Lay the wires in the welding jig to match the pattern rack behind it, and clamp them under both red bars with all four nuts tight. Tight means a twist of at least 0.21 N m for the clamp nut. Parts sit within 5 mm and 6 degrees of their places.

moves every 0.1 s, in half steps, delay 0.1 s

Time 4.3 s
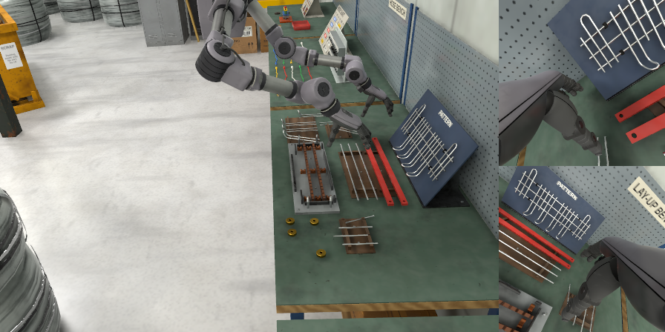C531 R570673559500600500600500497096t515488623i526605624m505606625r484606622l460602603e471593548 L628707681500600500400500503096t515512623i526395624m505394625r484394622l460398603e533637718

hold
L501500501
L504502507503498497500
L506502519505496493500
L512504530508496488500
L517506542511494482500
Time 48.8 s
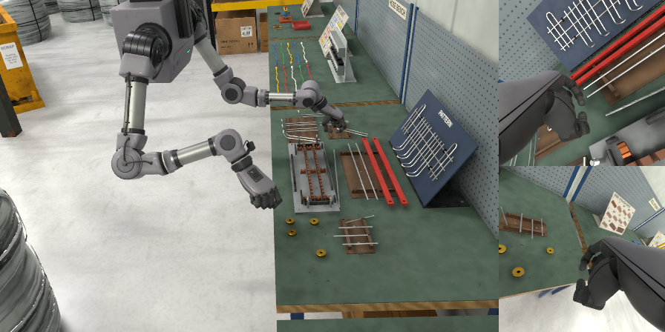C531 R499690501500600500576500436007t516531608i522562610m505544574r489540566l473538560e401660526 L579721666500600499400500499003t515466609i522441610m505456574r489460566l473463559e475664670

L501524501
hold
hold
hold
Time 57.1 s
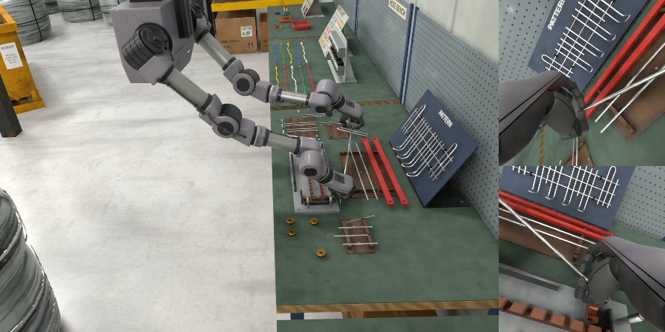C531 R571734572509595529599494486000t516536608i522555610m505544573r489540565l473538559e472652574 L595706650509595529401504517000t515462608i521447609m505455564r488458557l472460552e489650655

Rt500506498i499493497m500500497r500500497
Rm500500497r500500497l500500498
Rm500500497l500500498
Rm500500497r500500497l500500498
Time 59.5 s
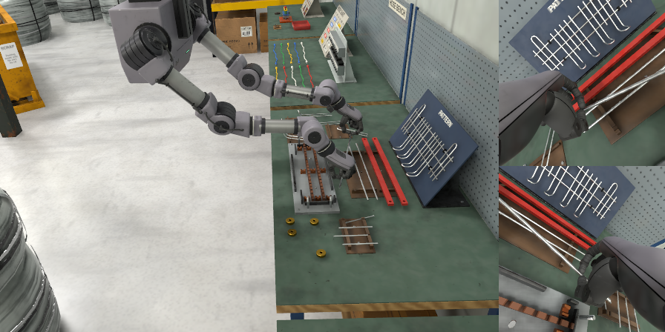C531 R568716570500600500599500488000t516537608i522555610m505545563r488543556l472540551e463655585 L593715653500600500401500515000t515462608i521447609m505455564r488458557l472460552e488648664

B447493515
B446493516
B451494514
B462495511
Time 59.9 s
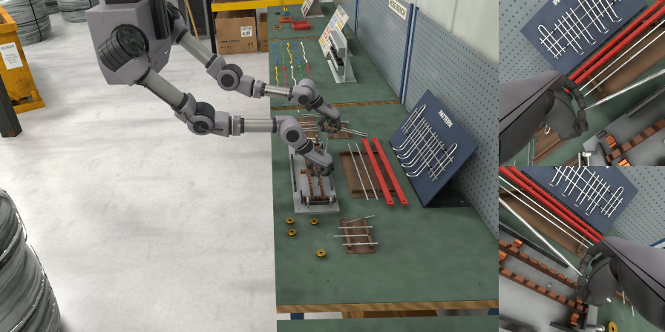C531 R547717578499600500600501493000t516537608i522555610m505545563r488543556l472540551e442655588 L568716662500600500401500511000t515462608i521447609m505455564r488458557l472460552e464648668

B476497507
hold
hold
hold
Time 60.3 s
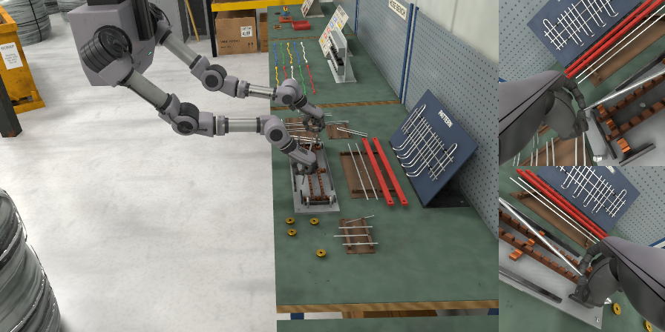C531 R539717581500600500600500494000t516537608i522555610m505545563r488543556l472540551e436655589 L559715665500600500400500509000t515462608i521447609m505455564r488458557l472460552e457648669

hold
hold
hold
hold
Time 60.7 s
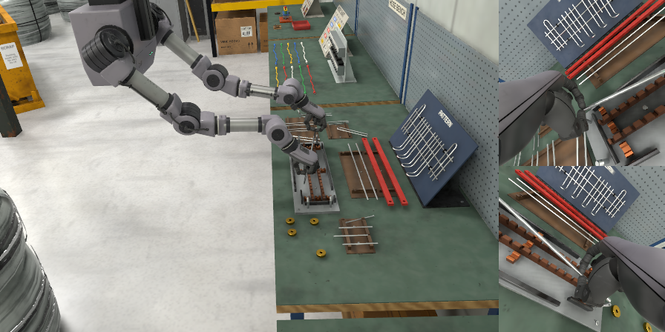C531 R540716581499600500600501494000t516537608i522555610m505545563r488543556l472540551e437655589 L559715665500600500400500509000t515462608i521447609m505455564r488458557l472460552e457648669

hold
R499500496500494500500 L482500501500494500500
R499498493500486500500 L460500499500488500500
R496500487500480500500 L436504496500480500500
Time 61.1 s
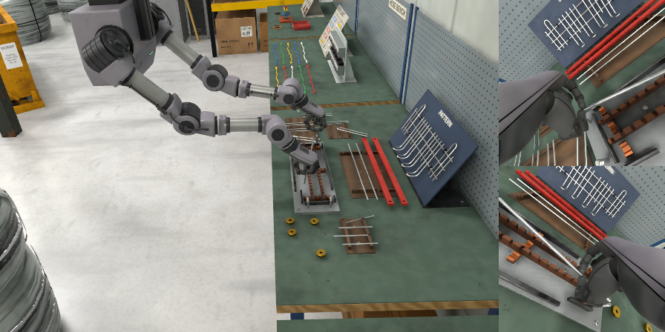C531 R540716581500600500600500497000t516537608i522555610m505545563r488543556l472540551e437655588 L557715665500600500400500506000t515462608i521447609m505455564r488458557l472460552e452653668

R495504486500476500500 L425504496500476500500
R498518489500478500500 L434520496500478500500
R497536491500486500500 L453538497500486500500
R500542497500492500500 L477544499
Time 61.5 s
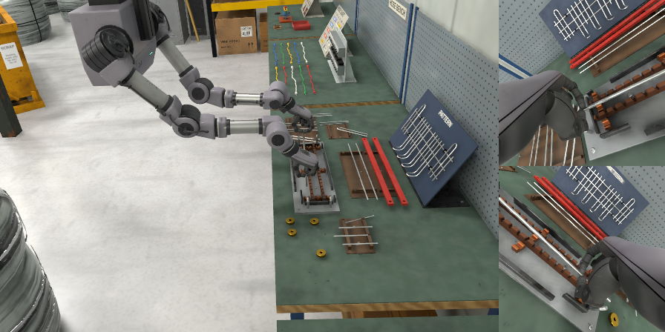C531 R539719578499600500599501513000t516537608i522555610m505545563r488543556l472540551e438655584 L543718664500600499400500491000t515462608i521447609m505455564r488458557l472460552e438662665

R500540500 L492540500501498501500
R500526500 L500526500
hold
R501498499501500499500
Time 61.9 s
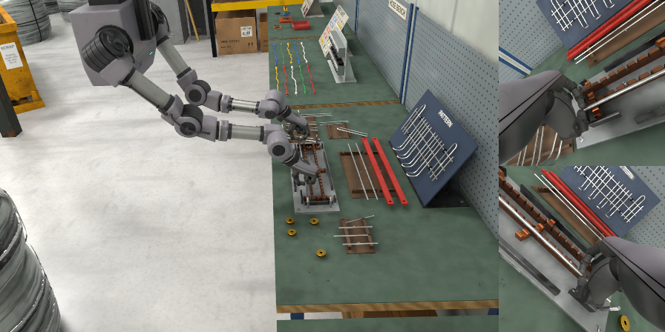C531 R539726578499600500599501515000t516537608i522555610m505545563r488543556l472540551e439654583 L541725664500600500401500489000t515462608i521447609m505455564r488458557l472460552e438662665

R500498500
R500500500
R500502500t500504498i500493495l500501500 L500500500
R501508501 L500508500
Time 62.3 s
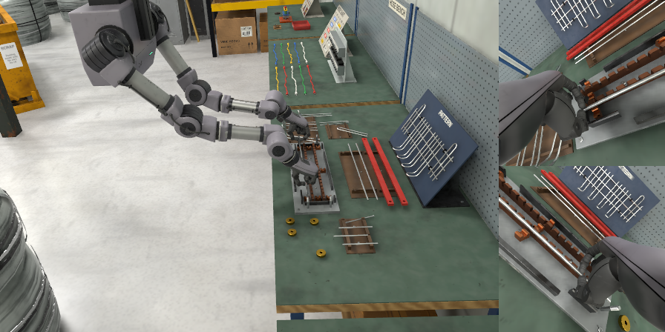C531 R539726578500600500599500515000t516537608i522555610m505545563r488543556l472540551e439654582 L541725664500600500401500489000t515462608i521447609m505455564r488458557l472460552e438662665

R501516499 L501516499
R501518499 L503516500
R500514500 L503514500
R500508500 L500508500
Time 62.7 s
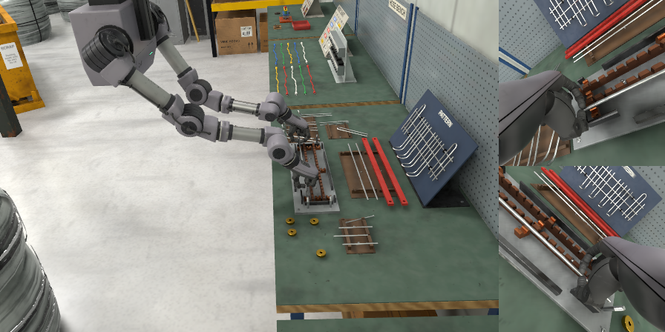C531 R539729578500600500599500515000t516537608i522554609m505545563r488543556l472541551e441653582 L542728664500600500401500489000t515462608i521447609m505455564r488458557l472460552e439661666

Rt500504499i500496498 Lt501497499i500502499
Rt500501499i500498499 Lt500499500i500501500
Rt500499500i500501500 L500500500t500501500i500499500
hold
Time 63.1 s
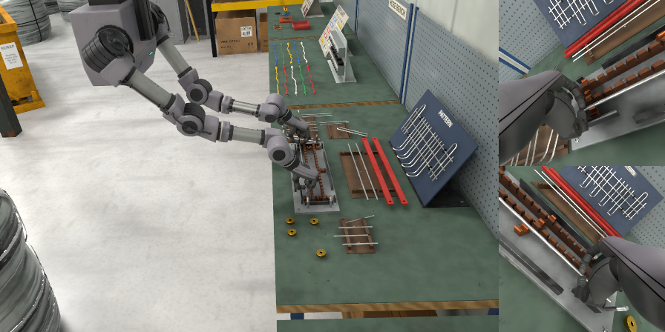C531 R539730578500600500599500515000t516536608i522554609m505545563r488543556l472541551e441653582 L542728664500600500401500489000t515462608i521447610m505455564r488458557l472460552e439661666

Rt500499500i500501500 Lt500502500i500498500m500500501
Rt500498500i500504500m500499502r500499502l500499502 Lt500504500i500495500m500501505r500501504l500501504
Rm500499506r500499505l501498505 Lt500503500i500495500m500500506r500501505
Rt500499500m500499507r500499505 Lm500500506r500501506l500501505
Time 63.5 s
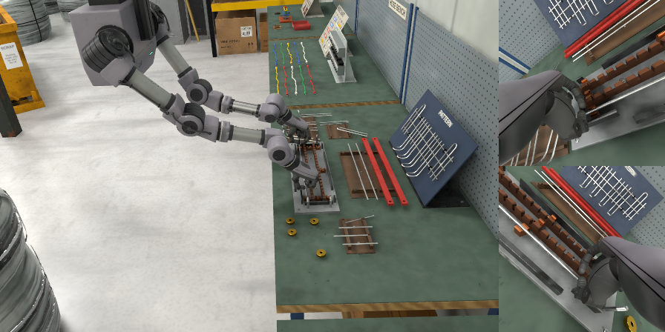C531 R539730578500600500599500515001t516534608i522557609m505544564r488542557l472540552e441653582 L542728664500600500401500489000t515465608i522444609m505456567r488459559l473461554e439661666

Rr500499505 Lm500501505r500501505l500501504
Ri500502501 Lm500501504
Ll500501502
Lr500500501
